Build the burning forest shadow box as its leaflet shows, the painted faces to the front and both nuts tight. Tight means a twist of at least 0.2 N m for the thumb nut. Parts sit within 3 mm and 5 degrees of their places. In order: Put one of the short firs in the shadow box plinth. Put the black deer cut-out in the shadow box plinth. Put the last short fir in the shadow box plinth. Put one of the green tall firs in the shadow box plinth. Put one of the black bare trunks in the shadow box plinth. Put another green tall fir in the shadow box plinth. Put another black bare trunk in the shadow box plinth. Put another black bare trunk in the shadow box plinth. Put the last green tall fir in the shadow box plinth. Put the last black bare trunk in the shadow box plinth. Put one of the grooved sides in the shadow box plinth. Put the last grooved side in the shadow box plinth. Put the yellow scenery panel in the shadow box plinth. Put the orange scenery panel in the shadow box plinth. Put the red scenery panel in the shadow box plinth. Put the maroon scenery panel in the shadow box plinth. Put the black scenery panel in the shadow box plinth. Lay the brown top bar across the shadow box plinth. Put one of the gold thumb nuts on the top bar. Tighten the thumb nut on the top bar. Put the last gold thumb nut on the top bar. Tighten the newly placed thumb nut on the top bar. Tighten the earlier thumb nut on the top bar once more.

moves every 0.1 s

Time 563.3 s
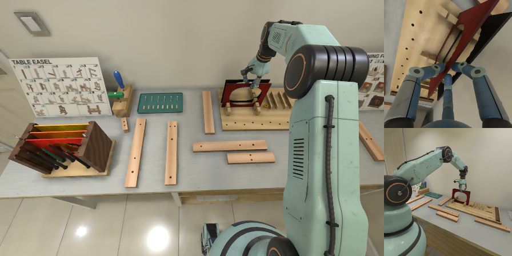C557 R574640404500599511499489599016t500485646i513508647m485508646e563553315

Rt500505500i495497500m504498500
Rt500505500i495497500m504498500
Rt500505500i495497500m504498500
Rt500499500i495497499m504498500
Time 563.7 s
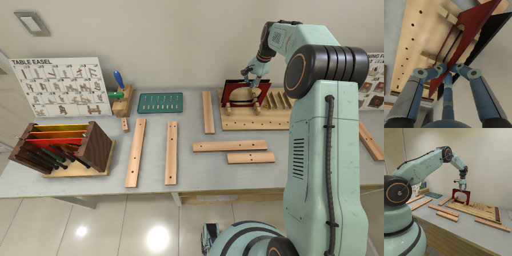C557 R574640404500599511499489599007t500489647i509506648m489507647e563553315

Rt500499499i494496499m504497500
Rm504497500
Rm504497500
Rm505497500
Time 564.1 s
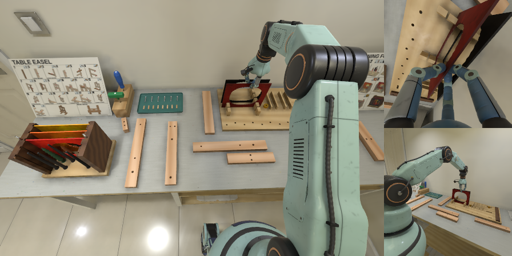C557 R574640404500599511499489599004t500486647i506504648m492504648e563553315

Rt500506497i491494494m508495495
Rt500513494i483490488m515491489
Rt500518490i477487482m521488482
Rm520489484
hold
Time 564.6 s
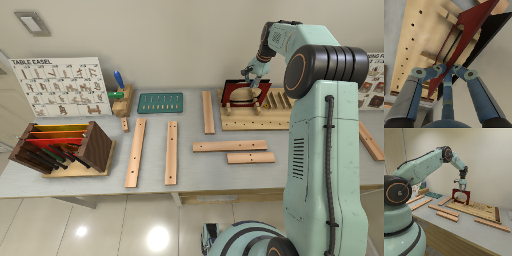C557 R574640404500599511499489599000t500488646i505503646m494503646e563554315

Rm520489485
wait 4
R500497499
R501493499
R501490500
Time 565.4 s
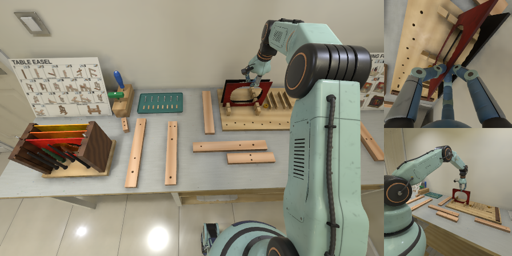C557 R574638404500599511499489599000t500488646i504503646m494503646e563553314

R500488501
R499484501
R499481501
R499478500
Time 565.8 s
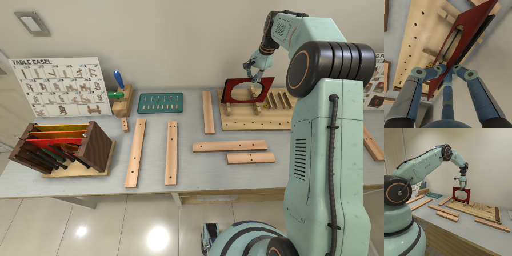C557 R574631405500599511499489599000t500488646i504503646m494503646e563551313

R499476498
R499475495
R498473492
R494473485
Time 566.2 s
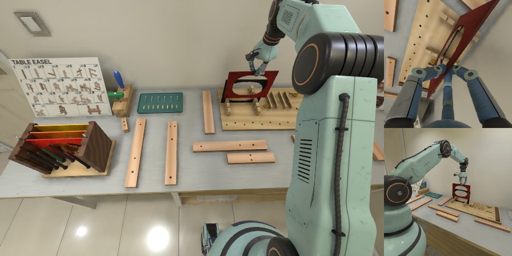C557 R573619402500599511499489599000t500488646i504503646m494503646e562546310

R490474478
R489474474
R489474473
R490475473
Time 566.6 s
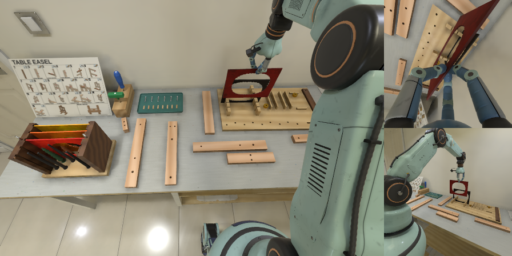C557 R568608391500599511499489599000t500488646i504503646m494503646e559533300

R491476474
R488478473499500500500
R484482473
R479485473498500500500
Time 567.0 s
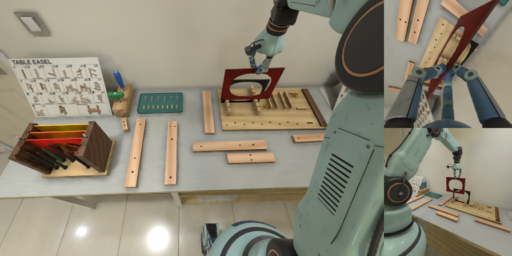C557 R563600381500599511499489599000t500488646i504503646m494503646e557522288

R476488473
R474490473498500500500
R473491473498499500500
R473492473498499501500
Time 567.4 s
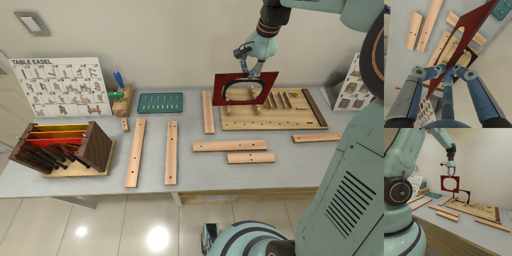C557 R551595367500600509498491600000t500489646i504503646m494503646e553516278

R474493474498500501500
R476492473498500500500
R476491472498500500500
R475491472498500500500
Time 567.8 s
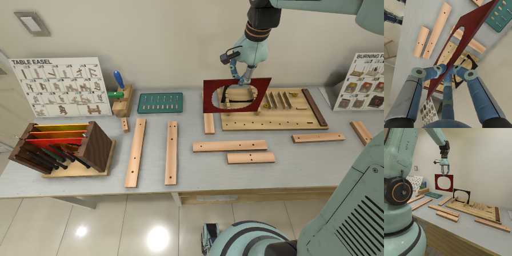C557 R540592355500600507499493600000t500489646i504503646m494503646e550511268

R473492472498499501500
R473492472497499501500
R475491472
R475491473498500500500
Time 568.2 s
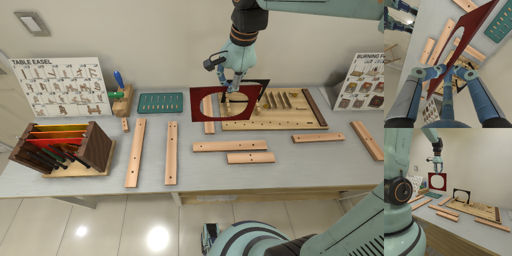C557 R528588343500600504498496600000t500489646i504503646m494503646e549508259

R475490474
R476491476498500500500
R477493478
R479494481498499501500
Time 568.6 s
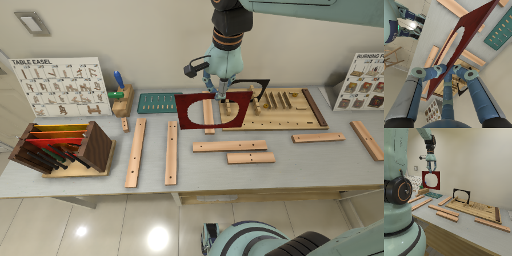C557 R518585333501600503498497600000t500489646i504503646m494503646e549506252

R481494482
R483495484
R486495485499500500500
R488497487
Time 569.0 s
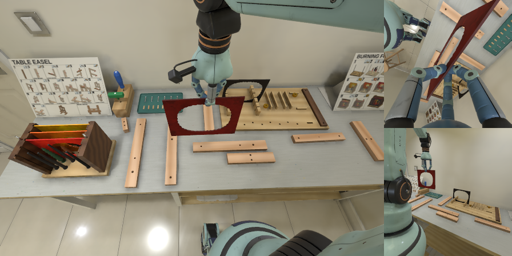C557 R511583326501600501497499600000t500489646i504503646m494503646e550506249

R491498490
R493498493499500501500
R495498494
hold
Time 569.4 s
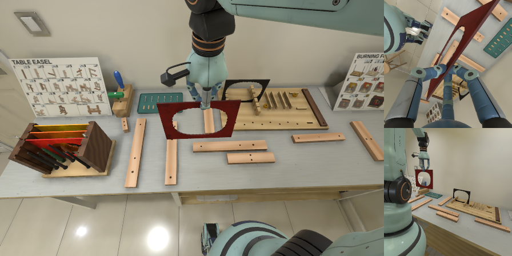C557 R508582323500600501497499600000t500489646i504503646m494503646e550505248

hold
hold
hold
hold
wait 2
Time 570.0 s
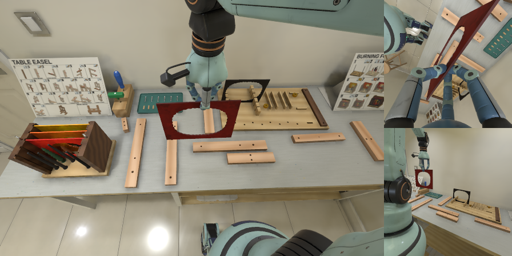C557 R508582323500600500497500600000t500489646i504503646m494503646e550505248

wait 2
B500501500
B500503500
B499506500
B499509500
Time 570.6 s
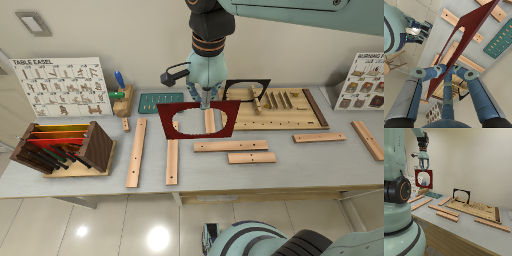C557 R508582323500600500497500600000t500489646i504503646m494503646e550505248

B499512500
B499514500
B499516500
B499518500
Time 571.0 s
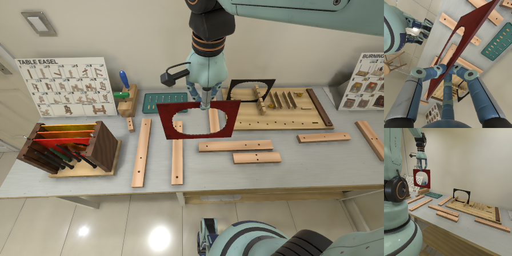C557 R508582323500600500497500600000t500489646i504503646m494503646e551505248

B498521500
B498523500
B498525500
B498527500
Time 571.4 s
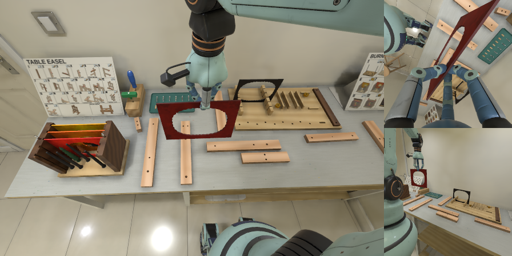C557 R508582323500600500497500600000t500489646i504503646m494503646e551505248

B498529500
B498531500
B497532500
B497534500
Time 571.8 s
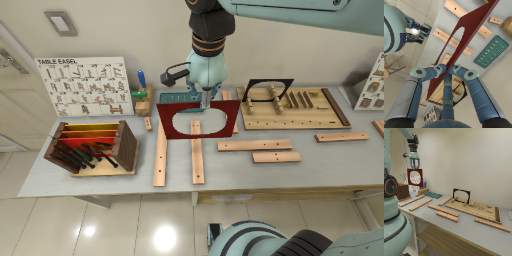C557 R508582323500600500497500600000t500489646i504503646m494503646e552505248

B497535500
B497536500
B497537500
B497538500
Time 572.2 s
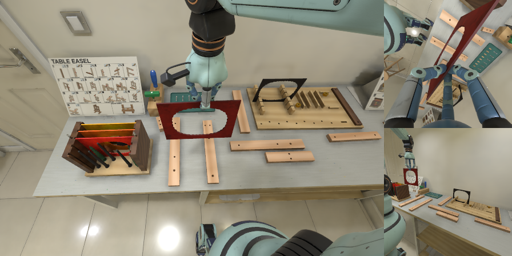C557 R508582323500600500497500600000t500489646i504503646m494503646e552505248

B497539500
B497540500
B497540500
B497540500
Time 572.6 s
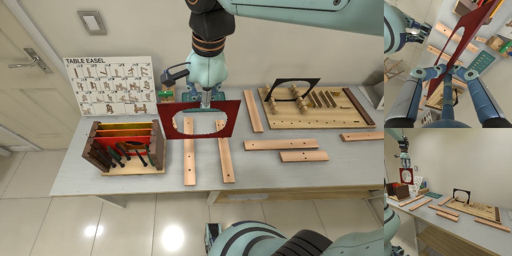C557 R508582323500600500497500600000t500489646i504503646m494503646e552505248

B497540500
B497539500
B497540500
B497539500
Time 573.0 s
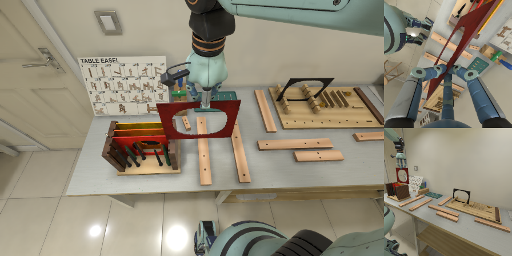C557 R508582323500600500497500600000t500489646i504503646m494503646e550505248

B497539500
B497538500
B497536500
R501499500 B497536500
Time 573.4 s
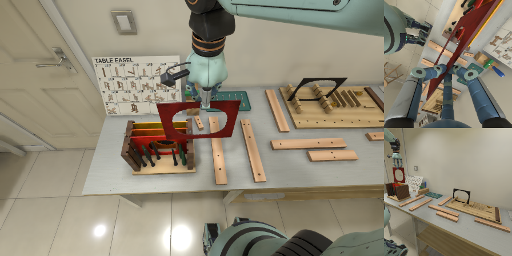C557 R508582323500600500497500600000t500489646i504503646m494503646e552505248

B497534500
B497533500
B498531500
B498530500
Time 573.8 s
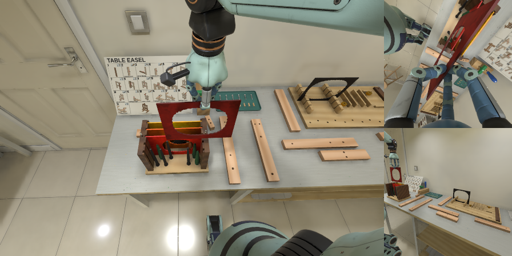C557 R508582323500600500497500600000t500489646i504503646m494503646e552505248

B498528500
B498526500
B498524500
B498522500
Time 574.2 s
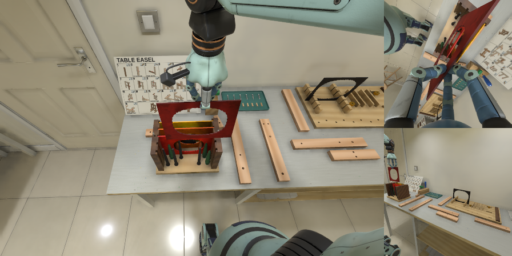C557 R508582323500600500497500600000t500489646i504503646m494503646e550505248

B498519500
B499517500
B499515500
B499513500
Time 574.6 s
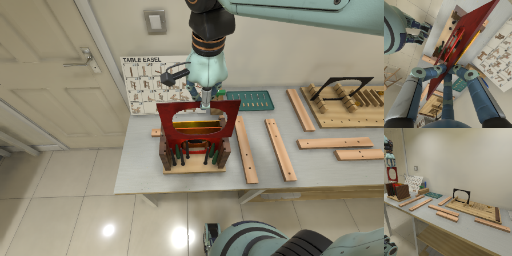C557 R508582323500600500497500600000t500489646i504503646m494503646e551505248

B499510500
B500507500
B500504500
hold
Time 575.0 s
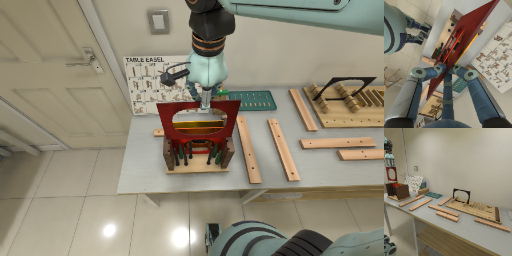C557 R508582323500600500497500600000t500489646i504503646m494503646e550505248

hold
hold
hold
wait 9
R501502500501500501500
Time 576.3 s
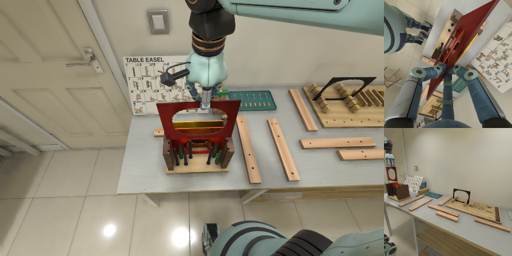C557 R508582323500600500497500600000t500489646i504503646m494503646e550505248

R502504499503499501500
R504507499504499502500
R504510499505499503500
R503513499
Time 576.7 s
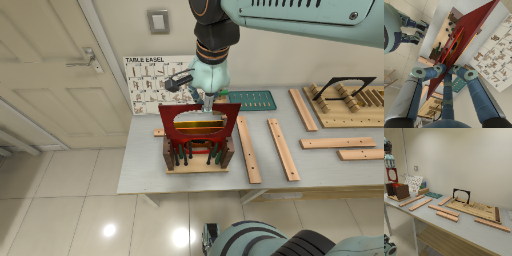C557 R509584323497600505496495600000t500489646i504503646m494503646e552505244

R501515499
R500515500
R500513501
R500509500
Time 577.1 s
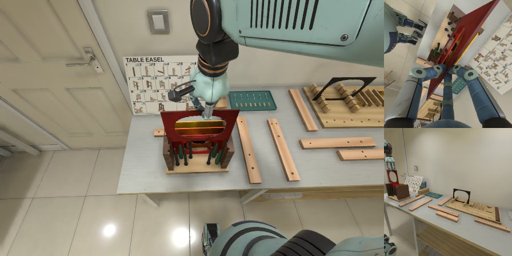C557 R510591323496600507496493600000t500489646i504503646m494503646e552505245

R499505500
hold
R500501500
hold
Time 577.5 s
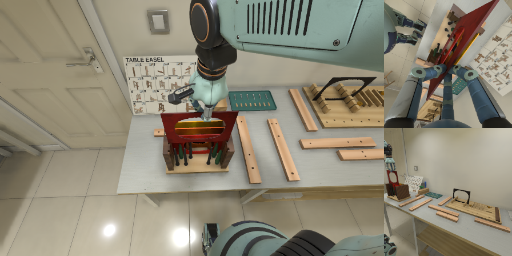C557 R509593323496600507496493600000t500489646i504503646m494503646e551505245

hold
hold
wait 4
R500501500500500501500
hold
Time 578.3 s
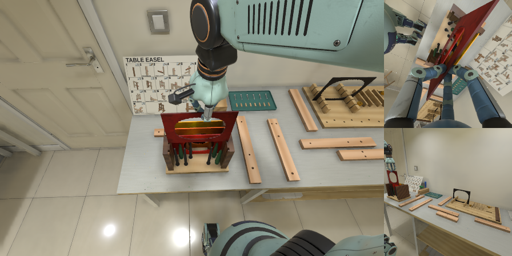C557 R509593323496600507496493600000t500489646i504503646m494503646e551505245

R501501501
hold
R500500500
hold
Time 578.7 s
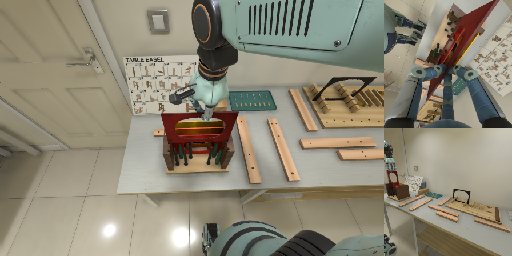C557 R509593323495600507496493600000t500489646i504503646m494503646e551505245

hold
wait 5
R500501500
R500502500
R500503501
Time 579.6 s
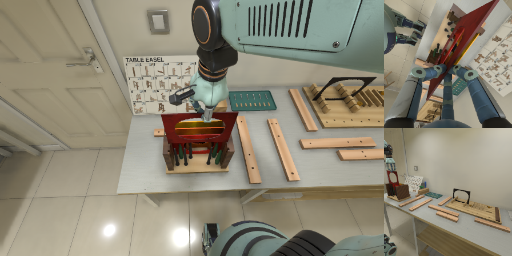C557 R509594323495600507496493600000t500489646i504503646m494503646e551505245

R500503501
R500503500
R500503499
R500503499
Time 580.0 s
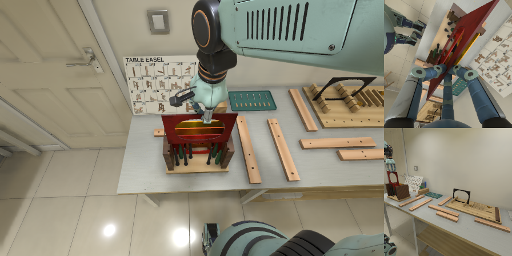C557 R509595323495600507496493600000t500489646i504503646m494503646e551505246

R500503500
hold
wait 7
R500501500
R500503500
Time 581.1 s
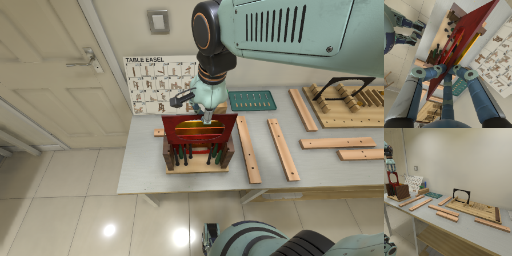C557 R509596323495600507496493600000t500489646i504503646m494503646e551505246

R501505500
R501506500
R500506499
R500506499
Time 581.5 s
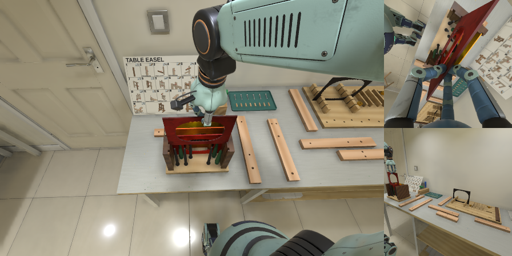C557 R510598323495600507496493600000t500489646i504503646m494503646e551505247

R501505499
R501505500
R500505500
R500506500500499500500
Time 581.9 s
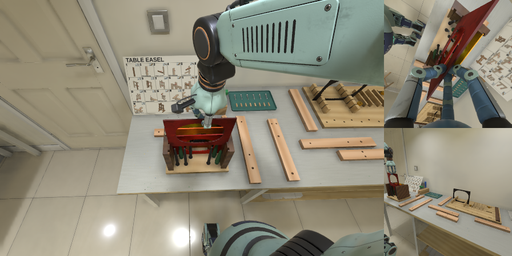C557 R510601323495600507496493600000t500489646i504503646m494503646e550505247

R500506500
R500506500
R500505500
R500505500
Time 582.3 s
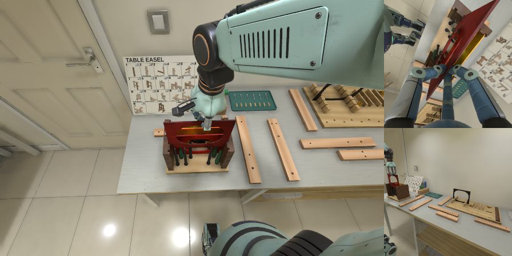C557 R510603323495600507495493600000t500489646i504503646m494503646e550506248

R500506501
R500506501
R500505500
R500505500
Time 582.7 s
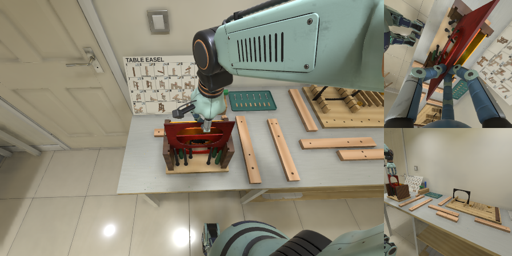C557 R510606323495600507495493600000t500489646i504503646m494503646e549506249

R500506500
R500507500
R500506500
R501505499
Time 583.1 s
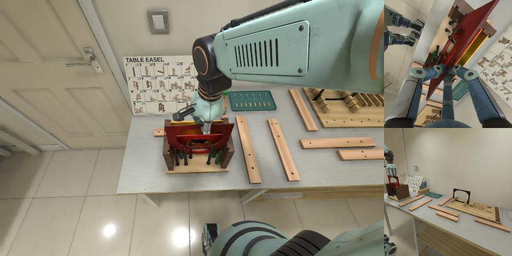C557 R510609323495600507495493600000t500489646i504503646m494503646e549506251

R501505499
R500505500
R499505500
R499505499
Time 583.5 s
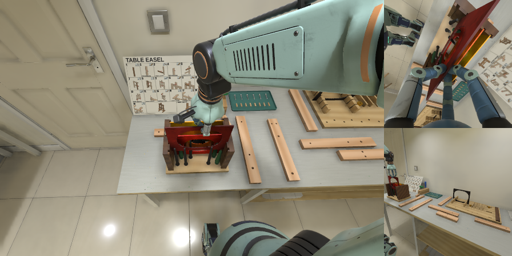C557 R510611323495600507495493600000t500489646i504503646m494503646e548506251

R500505499
R500506500
R500506501
R500506501
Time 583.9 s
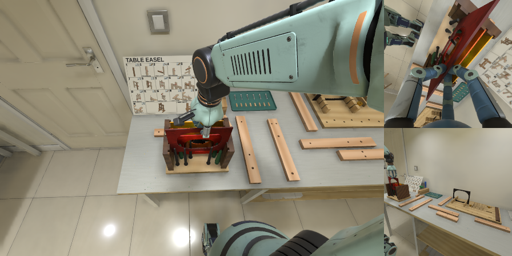C557 R510613323495600507495493600000t500489646i504503646m494503646e548506253

R500506500
R500505499
R499505500
R499505500
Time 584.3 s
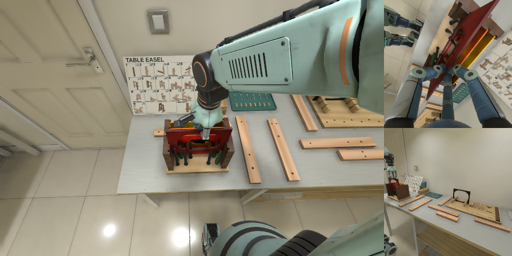C557 R509616323495600507495493600000t500489646i504503646m494503646e547507254

R500505500
R500505500
R500505500
R500505500
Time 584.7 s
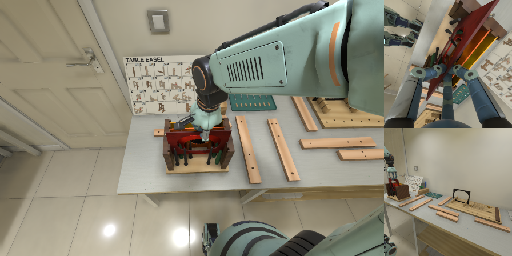C557 R509618323495600507495493600000t500489646i504503646m494503646e547507255

R501505500
R501506500
R501506500
R500506500
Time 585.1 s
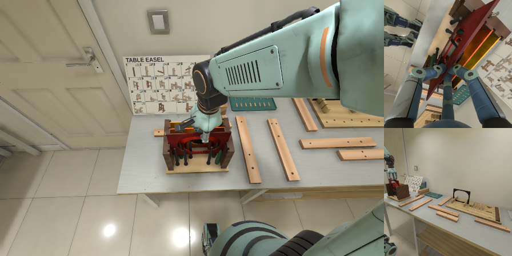C557 R510620323495600507495493600000t500489646i504503646m494503646e546507256

R500506500
R500506500
R501506501
R500505501
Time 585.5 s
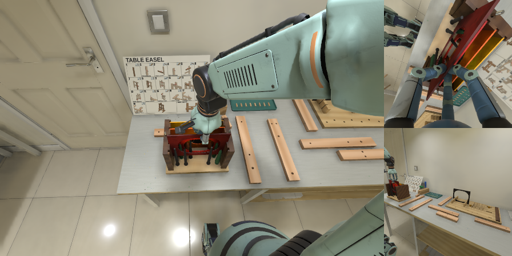C557 R510623323495600507495493600000t500489646i504503646m494503646e545508258

R500505500
R500506499
R500506499
R500506500
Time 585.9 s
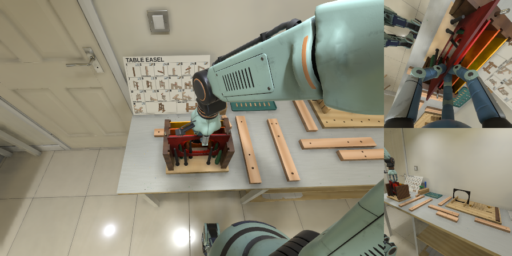C557 R510626323495600507495493600000t500489646i504503646m494503646e545508259

R500506500
R500506500
R500506500
R500505500
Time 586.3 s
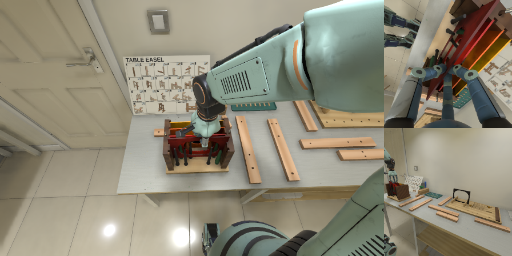C557 R510628323495600507495493600000t500489646i504503646m494503646e544509261

R500505500
R500506500
R500506500
R500505500
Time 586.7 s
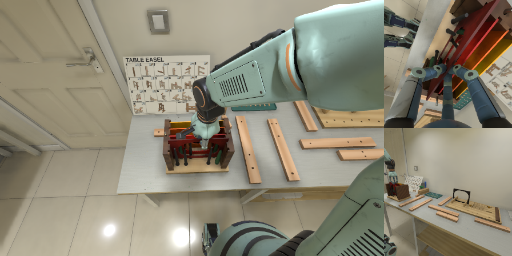C557 R510631323495600507495493600000t500489646i504503646m494503646e543510262

R499505500
R499506500
R500506500
R501505500
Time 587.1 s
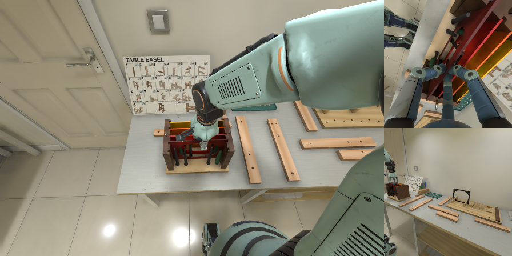C557 R510634323495600507495493600000t500489646i504503646m494503646e542510264

R501505500
R500505500
R500505500
R500505500
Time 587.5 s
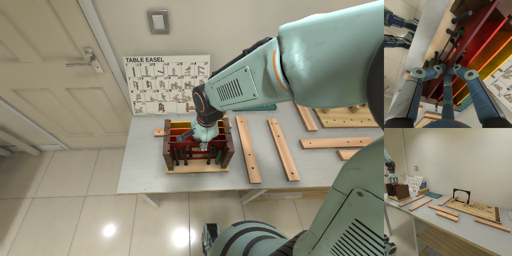C557 R510636323495600507495493600000t500489646i504503646m494503646e542511266

R500503500
R500502499
R500502499
R500502500
